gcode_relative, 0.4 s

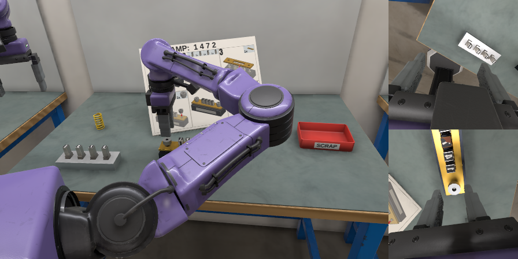R 463 -368 105, 0 0 -100, -93 36 0, 38. L 557 -6 249, 0 0 -100, 0 -100 0, 94. Camera -242 -290 519, 84 -19 -52, -25 -97 -5

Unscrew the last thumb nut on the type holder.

T1 G91 G1 X0.6 Y0.4 Z-0.3 A-0.2 B0.0 C-0.3 S38.2
